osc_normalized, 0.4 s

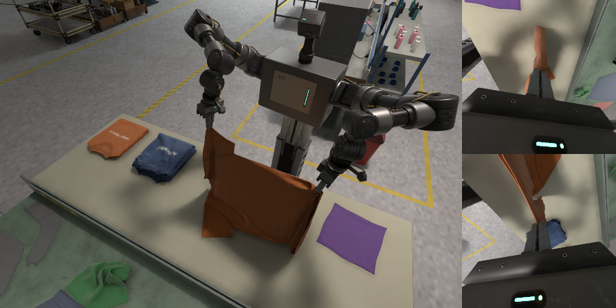R 520 -200 1337, 8 -6 -100, 99 -14 9, 3. L 521 318 1295, 9 -13 -99, 99 -10 10, 2. Base. Camera 1146 355 2016, -57 -40 -72, -58 81 2

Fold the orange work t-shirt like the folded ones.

[0.150, -0.090, -0.006, 0.003, 0.008, -0.051, 0.92, 0.242, -0.091, 0.001, -0.003, 0.007, -0.040, 0.97, -0.185, -0.003, 0.047]
